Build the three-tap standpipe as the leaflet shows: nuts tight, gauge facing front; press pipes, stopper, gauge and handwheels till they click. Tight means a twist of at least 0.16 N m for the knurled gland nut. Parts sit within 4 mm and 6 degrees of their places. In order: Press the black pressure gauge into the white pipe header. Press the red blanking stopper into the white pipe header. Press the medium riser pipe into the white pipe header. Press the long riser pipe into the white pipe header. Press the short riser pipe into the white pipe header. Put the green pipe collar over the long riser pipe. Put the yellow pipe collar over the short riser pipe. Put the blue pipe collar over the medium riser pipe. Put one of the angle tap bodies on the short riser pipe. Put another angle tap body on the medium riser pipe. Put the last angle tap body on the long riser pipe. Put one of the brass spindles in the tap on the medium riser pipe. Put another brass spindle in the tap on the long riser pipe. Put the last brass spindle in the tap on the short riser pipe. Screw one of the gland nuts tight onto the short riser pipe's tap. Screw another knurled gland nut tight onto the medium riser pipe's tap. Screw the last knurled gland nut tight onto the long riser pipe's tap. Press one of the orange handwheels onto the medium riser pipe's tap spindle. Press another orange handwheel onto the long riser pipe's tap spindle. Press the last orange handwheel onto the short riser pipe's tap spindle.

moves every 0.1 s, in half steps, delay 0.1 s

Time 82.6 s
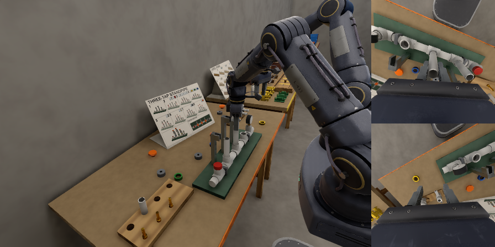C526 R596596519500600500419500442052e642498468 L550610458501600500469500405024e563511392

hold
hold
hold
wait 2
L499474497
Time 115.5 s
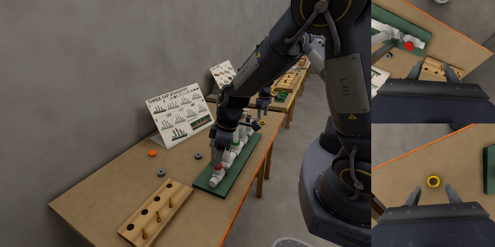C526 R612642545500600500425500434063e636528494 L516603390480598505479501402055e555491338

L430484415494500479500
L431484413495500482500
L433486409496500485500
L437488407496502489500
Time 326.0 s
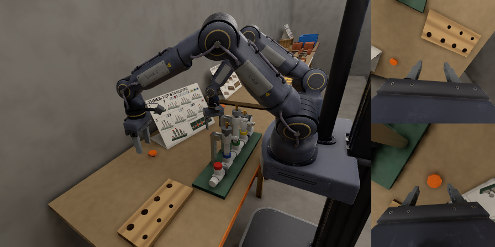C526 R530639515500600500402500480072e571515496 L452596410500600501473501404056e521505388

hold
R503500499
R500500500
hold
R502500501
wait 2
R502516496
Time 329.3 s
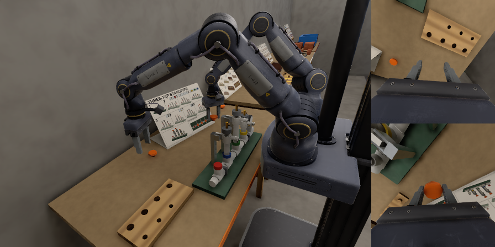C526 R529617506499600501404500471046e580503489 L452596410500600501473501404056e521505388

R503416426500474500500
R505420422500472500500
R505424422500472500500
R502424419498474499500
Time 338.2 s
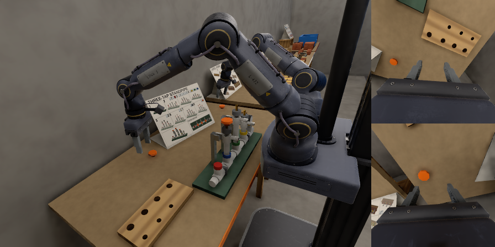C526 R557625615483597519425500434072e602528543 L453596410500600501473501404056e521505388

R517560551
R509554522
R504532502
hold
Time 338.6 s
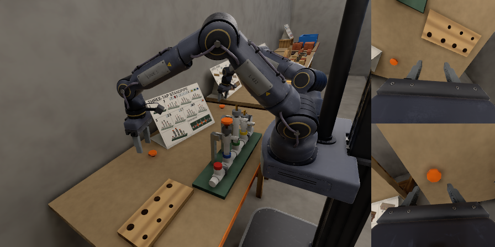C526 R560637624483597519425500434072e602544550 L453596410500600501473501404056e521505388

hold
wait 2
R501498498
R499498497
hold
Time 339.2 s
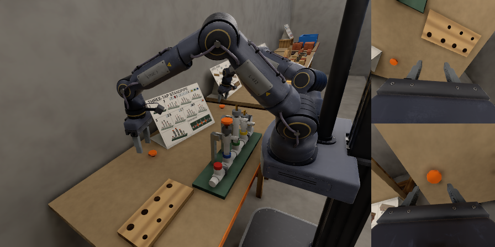C526 R560638624483597520425500434072e602545550 L453596410500600501473501404056e521505388

R499498497
hold
hold
R499516497
R500536496
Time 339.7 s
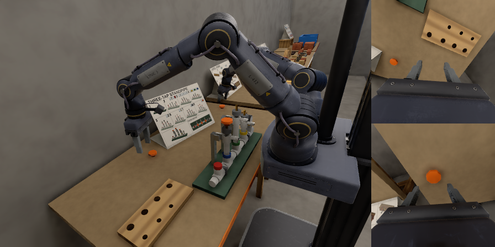C526 R559638624483597520425501434072e602545550 L453596410500600501473501404056e521505388

R500550496
R499546497
R500540496
R502530496
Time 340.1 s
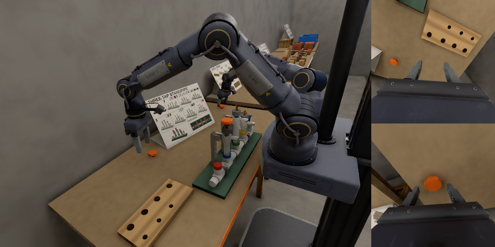C526 R559648623483597520425500434072e601551551 L453596410500600501473501404056e521505388

hold
R503504499
hold
R501498498500500500464
hold
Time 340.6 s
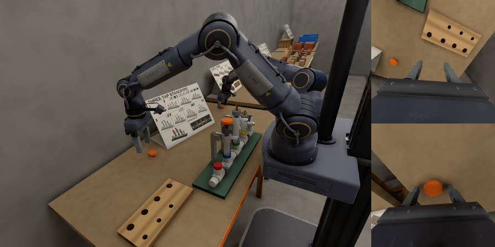C526 R559651623483597520425500434072e601554552 L453596410500600501473501404056e521505388

hold
hold
hold
hold
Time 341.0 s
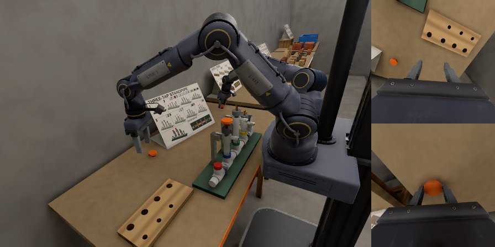C526 R559651623483597520425500434047e601554552 L453596410500600501473501404056e521505388

hold
hold
R503470495
R503442486500498500500
R500418464498496499500
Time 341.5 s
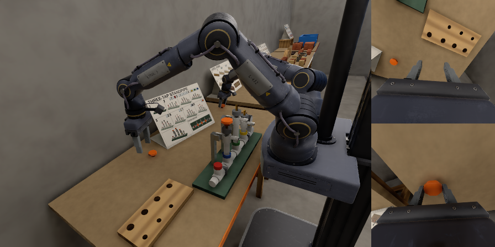C526 R559647623483596520425501434046e601552551 L453596410500600501473501404056e521505388

R497412438495492497500
R495416420494490495500
R495426411494488495500
R495430406494488495500
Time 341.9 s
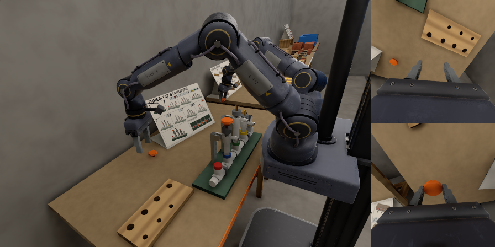C526 R558631610484597516429500429046e602533546 L453596410500600501473501404056e521505388

R496432409495488496500e501420447
R495432406495488496500
R495436402495488496500
R496440400495490496500
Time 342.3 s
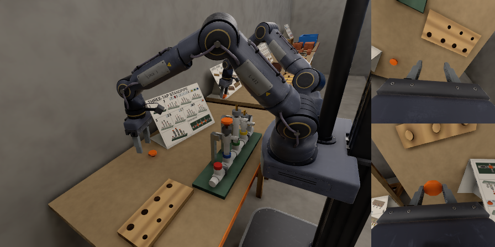C526 R557617591485598512435500424046e604515535 L453596410500600501473501404056e521505388

R494442399497492496500
R494444399497494496500
R492446398497494496500
R491446400498494499500
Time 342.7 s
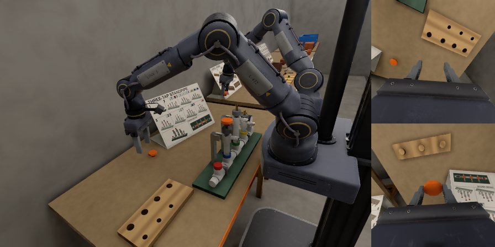C526 R555605571487599510440500420046e608502523 L453596410500600501473501404056e521505388

R492444403498496499500
R495444402498496499500
R494446399
R494448399500498500500
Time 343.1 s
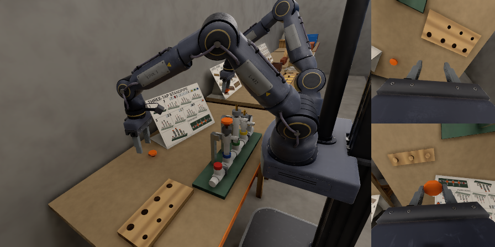C526 R553594550487599509442500418046e614493511 L452596410500600501473501404056e521505388

R494448403500498500500
R495448402500496500500
R497450396
R498454394499498502500
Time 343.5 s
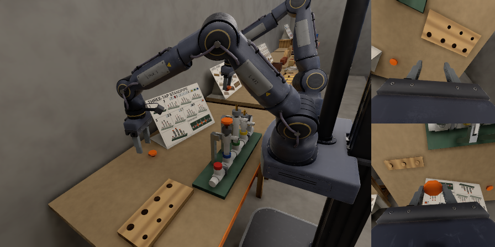C526 R551584530487599510444501417046e623488503 L452596410500600501473501404056e521505388

R497454396
R499456397499498502500
R499458397
R498462399501498503500
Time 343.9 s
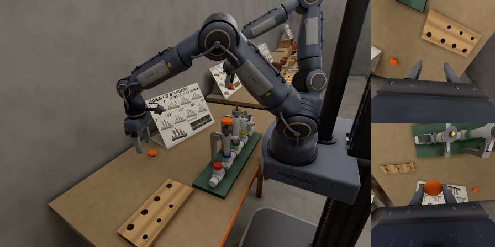C526 R551574508486598510445500417046e631485498 L452596410500600501473501404056e521505388

R496464395
R497468392503500504500
R498476390503500504500
R501484389504500506500
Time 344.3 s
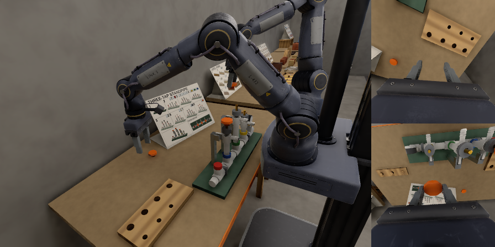C526 R549567486484598511445501417046e632484495 L452596410500600501473501404056e521505388

R500490391504500506500
R502504396504500506500
R502520405502500505500
R503538439500500504500
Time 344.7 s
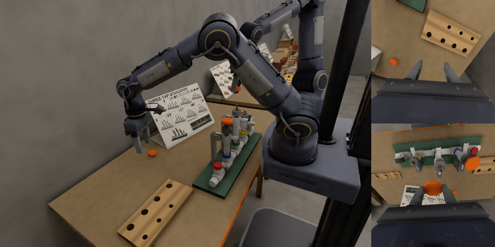C526 R549567464480597515445501417046e628483489 L452596410500600501473501404056e521505388

R504548473
R504536495
hold
hold
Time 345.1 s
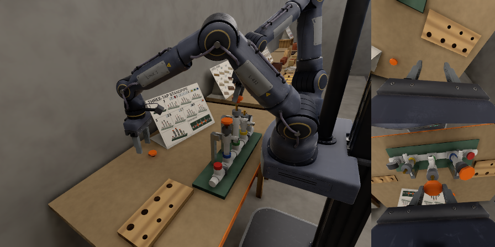C526 R549575458478597514445500417046e624483484 L452596410500600501473501404056e521505388

hold
hold
R504498502
hold
R505500503
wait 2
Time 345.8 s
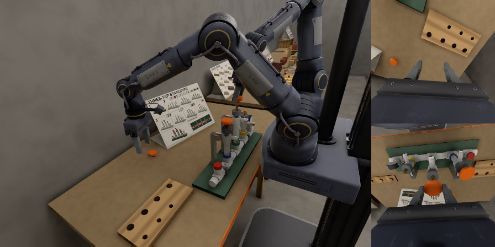C526 R549575459478597514445500417046e624483485 L452596410500600501473501404056e521505388

hold
R502500501
R502504501
R501506503
R501506503502500501500
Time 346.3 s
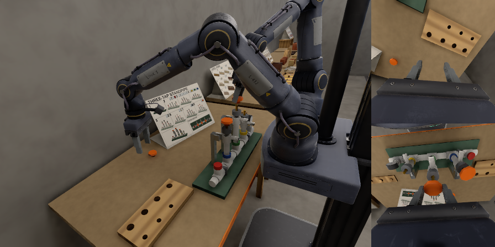C526 R549575459478597514445500417046e624483484 L452596410500600501473501404056e521505388

R499508502
R502510501
R503510499
R503508499
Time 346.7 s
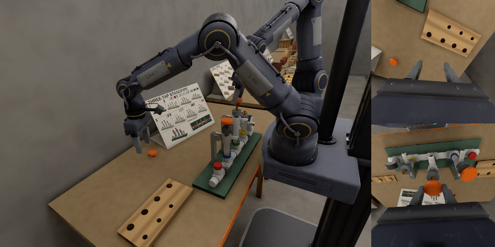C526 R549577459478596515445501417046e622483484 L452596410500600501473501404056e521505388

R503510499
R503510499
R502510501
R502510501
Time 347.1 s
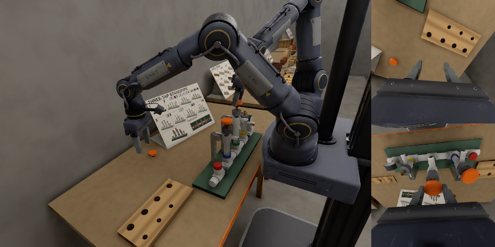C526 R548580459478596515445501417046e621484483 L452596410500600501473501404056e521505388

R504510502
R504508502
R502512501
R502516501
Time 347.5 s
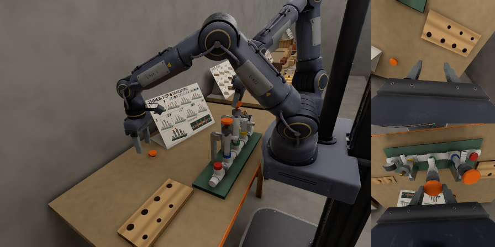C526 R549581459478596515445501417046e620484483 L453596410500600501473501404056e521505388

R502498501
R504496502
hold
hold
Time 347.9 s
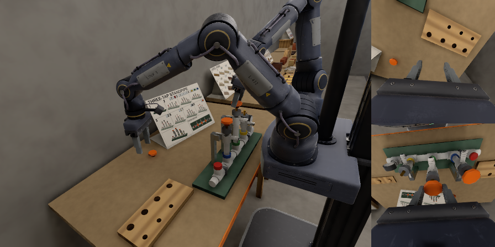C526 R548581459478596515445501417046e620484483 L452597410500600501473501404056e521505388

hold
hold
R503496499500500500518
hold
hold
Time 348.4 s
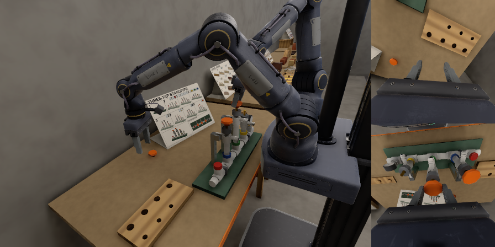C526 R548580459478596515445501417046e621484483 L452596410500600501473501404056e521505388

R504498502
hold
hold
hold
hold
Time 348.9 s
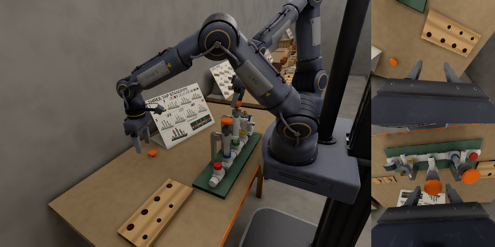C526 R548580459478596515445501417064e621484483 L452596410500600501473501404056e521505388

R504472502 L498492530500500500516
R505446507 L495490564
R507440539496500498500 L493494597499502502500
R511456577494502495500 L492502607499504502500
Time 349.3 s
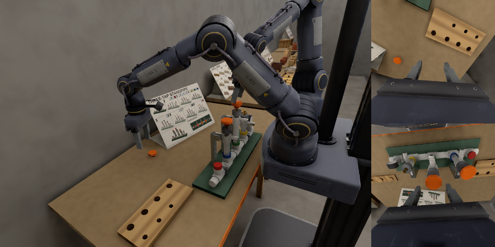C526 R549573460478596515445500416064e623483485 L451595418500600501473501404060e520506391

R513478600495504493500 L489518613501510503500
R516494608495504491500 L489534608502514505500
R519508607494506490500 L487548598503516508500
R524516605494512490500 L486554593505518512500
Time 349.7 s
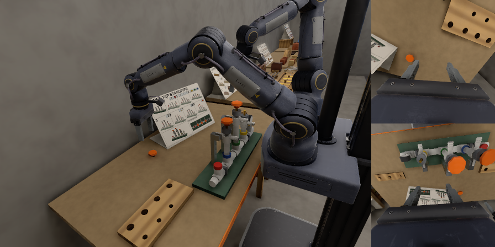C526 R551569481484598511443500418064e631484493 L449601441498600501465500406072e515512403

R525520604495516491500 L484560592506518514500
R528522603495516491500 L483564594507518517500
R528526603493516492500 L482570596509518518500
R529528604493518492500 L481574593511516519500
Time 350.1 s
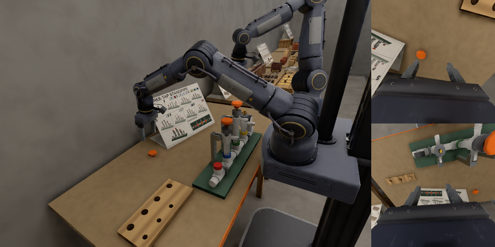C526 R556574502492599507435500424064e634485497 L445614461489599506453500411072e511522414

R532530603495516493500 L485584582510514516500
R536532600495514493500 L489586568509512513500
R543532594496512494500 L494578539506508510500
R547528594495510496500 L498562517
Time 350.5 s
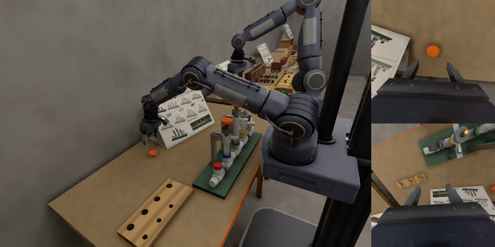C526 R563581524497600502427500432064e632486500 L442631477480597514445501416072e508535424

R545522595 L502534501
R541518603499504497500
R537512607
R532506603
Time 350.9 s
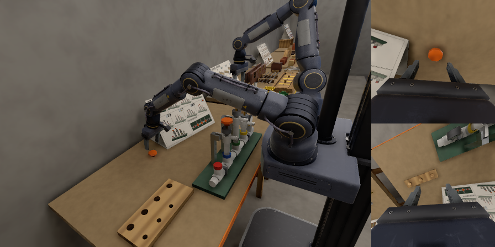C526 R572585544500600500424500435064e629488505 L442638478479597515445500417072e507540426

R527502587500500500500 L501498498
R520500563
R509500531
hold
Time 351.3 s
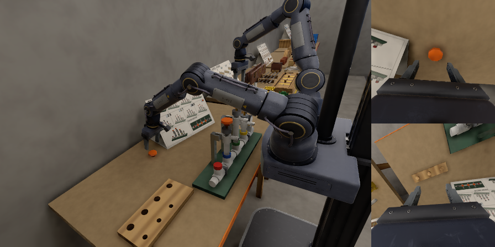C526 R577586561500600500424500435064e625490510 L442638478479597515445500417072e507540426

R501498498
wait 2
R501498498
L501500498
R500498496 L500504496
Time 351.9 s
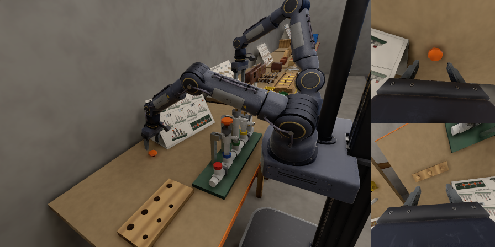C526 R577586561500600500424500435064e625490511 L442638478479597515445500417072e507540426

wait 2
R501498498
hold
L501500498
L499514497
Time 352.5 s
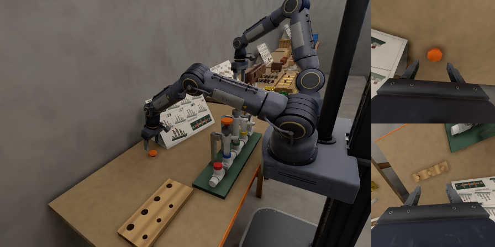C526 R576586561500600500424500435064e625490510 L442638478479597515445500417072e506540426

L497532496
L499546497
L502548496
L502540496
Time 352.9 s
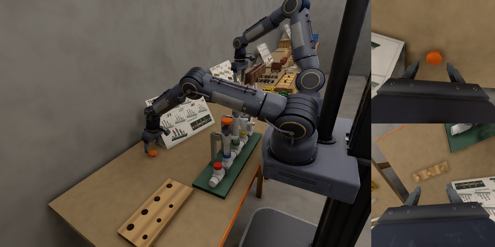C526 R576586561500600500424500435064e625490510 L441644477479597515445501417072e505545427

L501530498
L501516498
hold
L501498498
